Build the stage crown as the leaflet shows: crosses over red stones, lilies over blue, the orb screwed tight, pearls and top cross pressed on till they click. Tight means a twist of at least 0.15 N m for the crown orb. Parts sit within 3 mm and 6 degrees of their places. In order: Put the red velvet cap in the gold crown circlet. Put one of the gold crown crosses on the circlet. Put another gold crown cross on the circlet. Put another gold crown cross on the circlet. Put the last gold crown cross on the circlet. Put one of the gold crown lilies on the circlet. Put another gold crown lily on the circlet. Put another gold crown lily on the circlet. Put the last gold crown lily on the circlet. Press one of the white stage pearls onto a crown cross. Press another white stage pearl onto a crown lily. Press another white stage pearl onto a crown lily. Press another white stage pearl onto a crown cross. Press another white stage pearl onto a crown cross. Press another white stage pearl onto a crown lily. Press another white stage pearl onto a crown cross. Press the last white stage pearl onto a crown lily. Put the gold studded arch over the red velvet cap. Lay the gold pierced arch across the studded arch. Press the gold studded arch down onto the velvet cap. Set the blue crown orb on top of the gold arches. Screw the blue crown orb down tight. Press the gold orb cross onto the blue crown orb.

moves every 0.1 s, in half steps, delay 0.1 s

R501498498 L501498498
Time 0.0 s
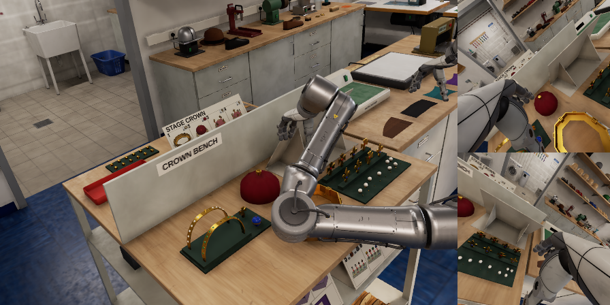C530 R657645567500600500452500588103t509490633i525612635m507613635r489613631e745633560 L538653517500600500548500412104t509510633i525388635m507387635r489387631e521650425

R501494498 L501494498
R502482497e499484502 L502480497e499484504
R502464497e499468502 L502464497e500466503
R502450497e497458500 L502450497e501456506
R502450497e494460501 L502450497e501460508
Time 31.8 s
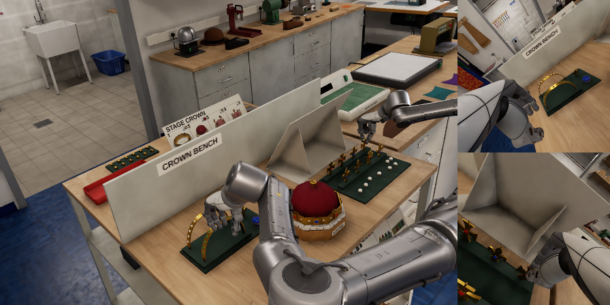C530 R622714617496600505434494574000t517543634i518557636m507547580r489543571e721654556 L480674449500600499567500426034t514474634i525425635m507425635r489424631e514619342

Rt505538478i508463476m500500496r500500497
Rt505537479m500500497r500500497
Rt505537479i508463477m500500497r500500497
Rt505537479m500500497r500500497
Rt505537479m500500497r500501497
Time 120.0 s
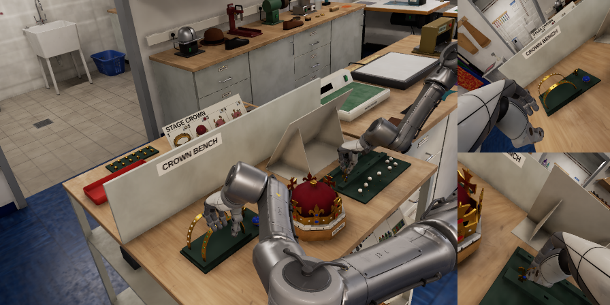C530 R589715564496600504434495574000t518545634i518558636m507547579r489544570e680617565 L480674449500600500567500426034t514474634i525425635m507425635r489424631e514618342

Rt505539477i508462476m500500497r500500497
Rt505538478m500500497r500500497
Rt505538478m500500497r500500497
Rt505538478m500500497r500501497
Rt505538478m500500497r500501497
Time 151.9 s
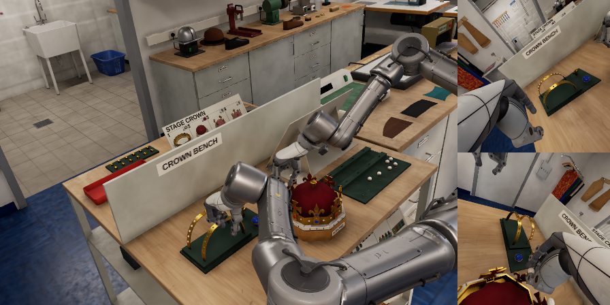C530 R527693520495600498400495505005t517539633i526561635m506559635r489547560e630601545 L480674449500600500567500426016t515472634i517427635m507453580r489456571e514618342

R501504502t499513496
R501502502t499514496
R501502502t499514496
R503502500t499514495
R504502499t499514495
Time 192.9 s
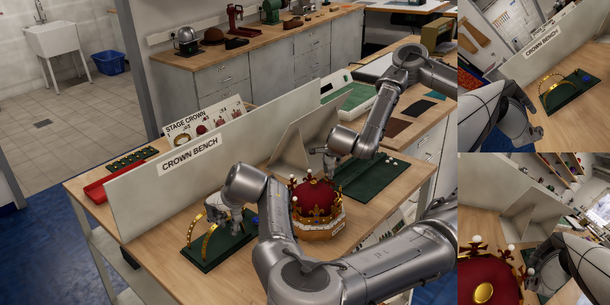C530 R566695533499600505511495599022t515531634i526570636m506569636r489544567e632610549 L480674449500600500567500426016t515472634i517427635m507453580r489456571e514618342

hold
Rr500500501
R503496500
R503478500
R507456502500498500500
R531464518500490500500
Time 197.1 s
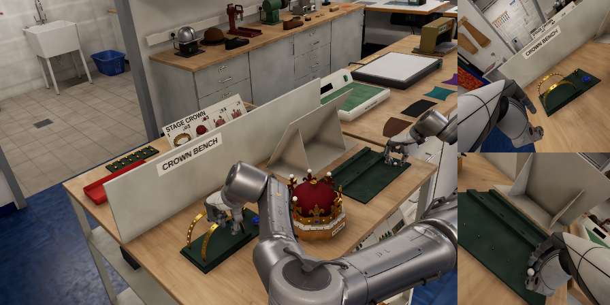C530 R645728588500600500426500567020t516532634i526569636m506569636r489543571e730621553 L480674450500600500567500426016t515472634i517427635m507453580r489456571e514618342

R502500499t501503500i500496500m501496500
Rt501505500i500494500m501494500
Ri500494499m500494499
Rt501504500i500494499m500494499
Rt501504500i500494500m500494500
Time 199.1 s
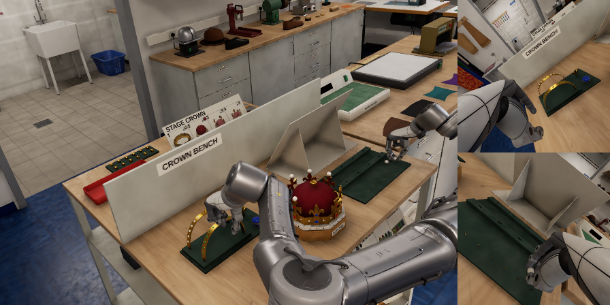C530 R644719586499600500427500569004t517539634i526562636m506557635r489545561e731617551 L480674450500600500567500426016t515472634i517427635m507453580r489456571e514618342

R438454437503510500500t500514495
R427468431500510500500t500514495e445494528
R423472429500510500500t500514495e432494534
R425472427500510500500t500514495e426496534
R426474426500510500500t500514495e419498535
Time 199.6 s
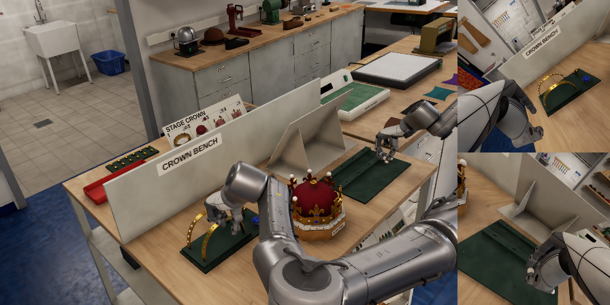C530 R625708569499600501434499575004t517539634i526562636m506557635r489547560e722613555 L480674450500600500567500426016t515472634i517427635m507453580r489456571e514619342

R426472426501510502500t500514495e407498532
R426474426501510502500t500514495e397494530
R426474426500510500500t499514495e390492526
R428474428500510500500t499514495e382490516
R428474428500510500500t499514495m500497498e377488507
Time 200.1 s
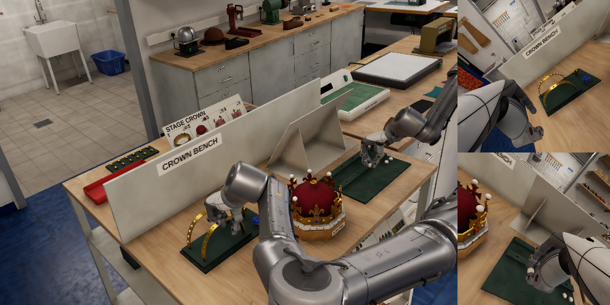C530 R605701549498600501442498582004t517539634i526562636m506557635r489547560e696612563 L480674449500600500567500426016t515472634i517427635m507453580r489456571e514618342

R426472426501508502500t499514495e375484499
R426472426501508502500t499514495e371482487
R428472428500510500500t499514495e374482479
R429472429500510500500t499514495e378484468
R428472428501510502500t499514495i498489496e382482461
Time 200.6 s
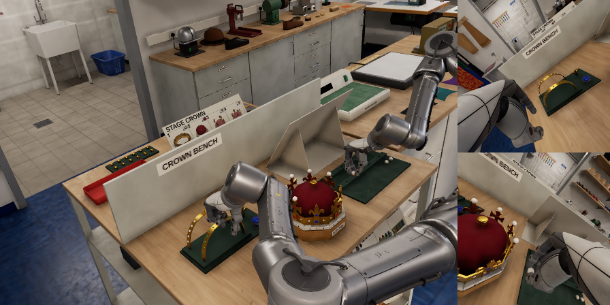C530 R585694529498600502450497587004t517539634i526562636m506557634r489547560e663607561 L480674449500600500567500426016t515472634i517427635m507453580r489456571e514618342

R428474428501510502500t499514495e387484454
R429474429501510502500t498514495e395484448
R429472429501510502500t498514495e402482441
R429470429501510502500t498514495
R428472428501510502500t498514495m500497499
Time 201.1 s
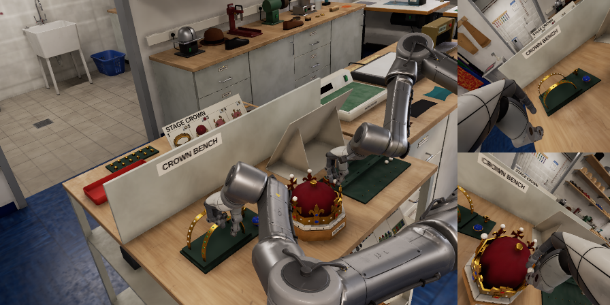C530 R564687509497600503459496591004t517539634i527561636m506558634r489547560e633602547 L480674449500600500567500426016t515472634i517427635m507453580r489456571e514618342

R429472429500508503500t498514495
R440490439500508503500t498514495e431502438
R457522455501508502500t498514496
R478540477t498514496
R495540497498502501500t498514496
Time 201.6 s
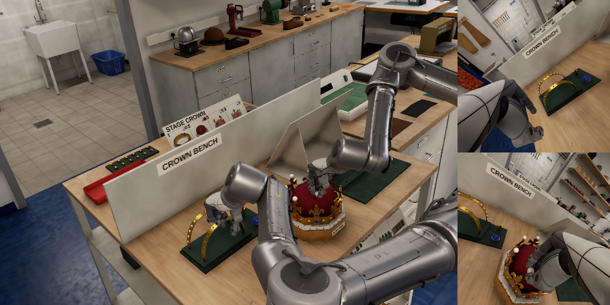C530 R548687493497600505467495594004t517539634i527561636m506558634r489547560e613602530 L480674449500600500567500426016t515472634i517427635m507453580r489456571e514618342

R504528505t498514495
R507512505t498514495
Rt498514495
Rt498514495
Rt498514495
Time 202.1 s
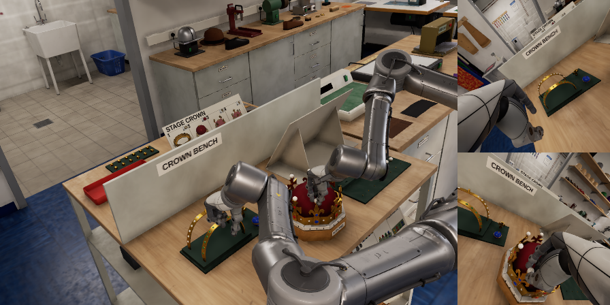C530 R548692494497600504467495594004t517539634i527561636m506558635r489547560e611607530 L480674449500600500567500426016t515472634i517427635m507453580r489456571e514618342

Rt497514495
Rt497514495i497489496
R506498500t497514495
R506498500t497514495
Rt497513495m500498499
Rt497513495
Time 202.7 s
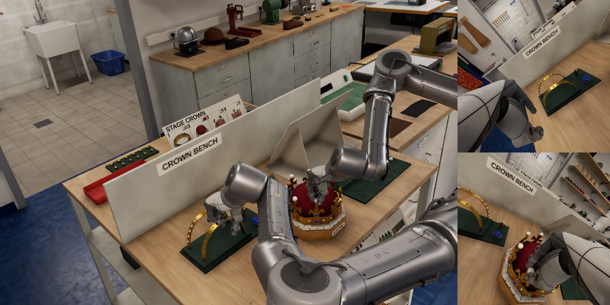C530 R548692494497600504467495594004t517539634i526562636m506558635r489547560e611607530 L480674449500600500567500426016t515472634i517427635m507453580r489456571e514618342

Rt497514495
Rt497514496
R504500502t497513496
R505504503t497514495
R504506505t497514495
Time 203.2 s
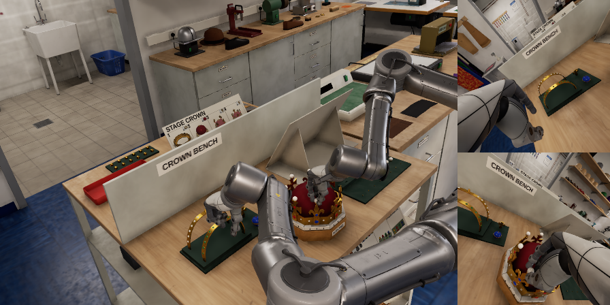C530 R548692494497600504467495594004t517539634i526561636m506558635r489547560e611607530 L480674449500600500567500426016t515472634i517427635m507453580r489456571e514618342

R504504505t497514495
R503502503t497513495i497488495
R503502500t497513495
R503504500t496513495
Rt497514495i497489496
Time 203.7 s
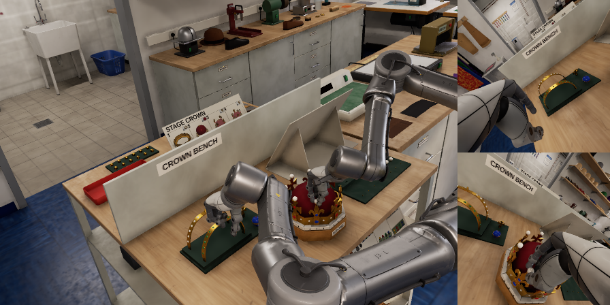C530 R548693495497600504467495594004t517539634i526561635m506558634r489547560e611608531 L480674449500600500567500426016t515472634i517427635m507453580r489456571e514618342

R504500499t496514495
Rt496514495
Rt496514495
Rt496514495
Rt496514495
R503502500t496514495
R503504500t496514495
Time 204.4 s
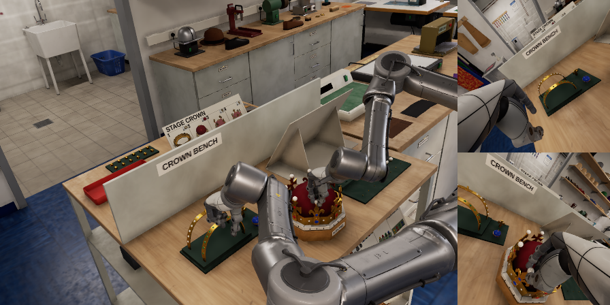C530 R548694495497600504467495594004t517539634i526561636m506557634r489547560e611609531 L480674449500600500567500426016t515472634i517427635m507453580r489456571e514618342

R502506499t496514495
R502506499t496514495i497488495
Rt496514495
Rt495513495
Rt495514495
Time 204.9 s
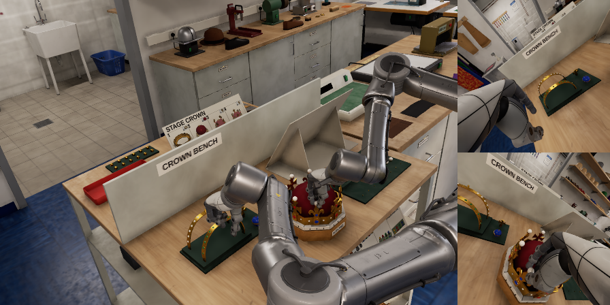C530 R548695495497600504467495594004t517539634i526561636m506557634r489547560e611610531 L480674449500600500567500426016t515472634i517427635m507453580r489456571e514618342

Rt495514496
Rt496510497i498491497m500499500
Rt499504499i499497499
R506498500t500500499i500501500m500501500
Rt500499500
R503500500m500501500
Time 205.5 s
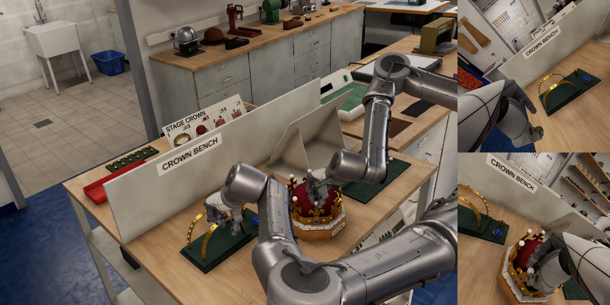C530 R548695495497600504467495594007t516537634i526563636m506558634r489547560e611610531 L480674449500600500567500426016t515472634i517427635m507453580r489456571e514618342

Rt500499500i500500499m500502500
Rt500497499i500503499m500504500
Rt499494500i499506500m500510501r500499503
Rt499495500m500509501r500497506
Rt500498501r500497507
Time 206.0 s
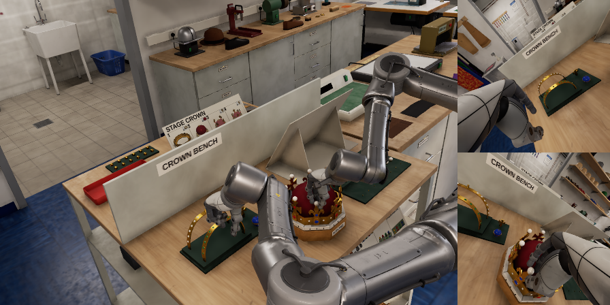C530 R548695495497600504467495594018t516533634i526568635m506565635r489546562e611610531 L480674449500600500567500426016t515472634i517427635m507453580r489456571e514618342

Rt500501500r500498507
Ri500499500m501500500
Rt500501500r500500503
hold
hold
R503472500
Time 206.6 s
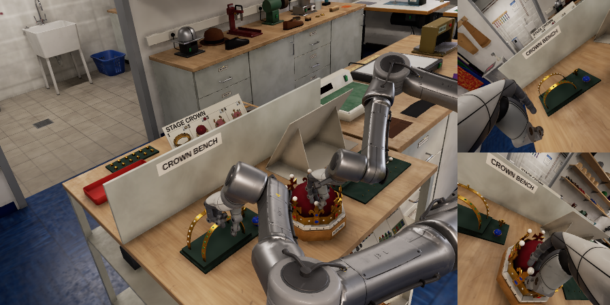C530 R548695495497600504467495594019t516533634i525568635m507569635r489543571e611610531 L480674449500600500567500426016t515472634i517427635m507453580r489456571e514618342

R507448505500502500500e511464498
R525442520500508500500
R545450540500512500500
R559478560500514500500
R570510572499514498500
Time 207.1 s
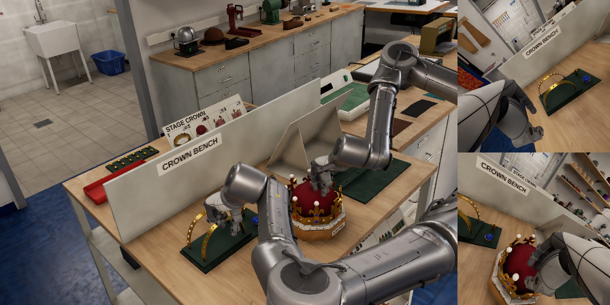C530 R552684499497600504472495596019t516533634i525568635m507568635r489543571e617602534 L480674449500600500567500426016t515472634i517427635m507453580r489456571e514619342

R575524575499514498500e561508553
R574524574499514498500e563508549
R575526573499514498500e566512546
R575526573500514500500
R575524573500514500500
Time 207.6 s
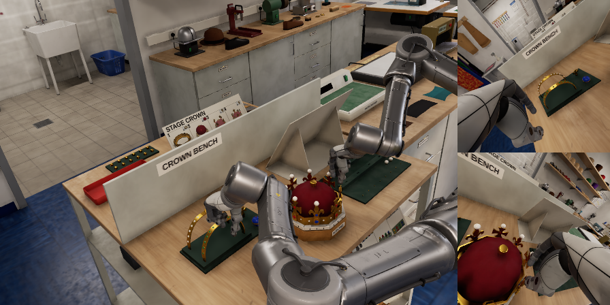C530 R571690520497600503485497599019t516533634i525568635m507568635r489543571e635603549 L480674449500600500567500426016t515472634i517427635m507453580r489456571e514618342

R574524574500514497500
R574526574500516497500e575514533
R574526574499516498500e580510529
R572524572500514500500e583512526
R575524573500514500500e585516522
